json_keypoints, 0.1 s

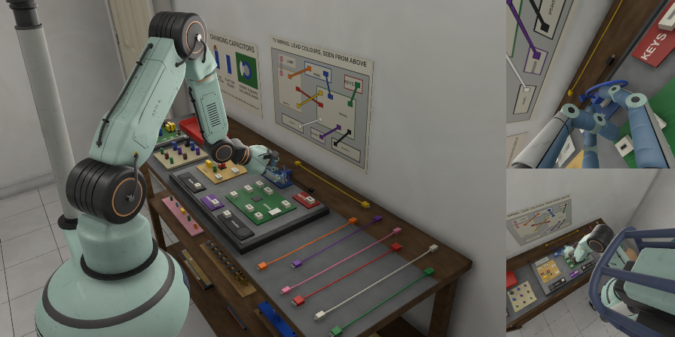R 543 178 87, 81 -1 -59, -59 0 -81, 33, tips 0 29 102, 20 11 147, -19 11 147. Base. Camera -118 -802 758, 43 76 -49, 84 -53 -8
{"arm": {"points": [445.8, 178.6, 157.1, 558.7, 177.5, 108.4, 527.5, 177.7, 65.2], "thumb": [0.0, 28.7, 102.2], "index": [20.1, 11.0, 147.0], "middle": [-19.5, 11.0, 147.1]}, "base": [0.0, 0.0, 0.000]}

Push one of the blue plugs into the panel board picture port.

{"arm": {"points": [450.3, 178.5, 157.0, 563.1, 177.4, 108.3, 531.9, 177.6, 65.2], "thumb": [0.0, 28.6, 102.3], "index": [20.0, 10.8, 147.1], "middle": [-18.8, 10.4, 147.0]}, "base": [0.0, -0.1, 0.000]}
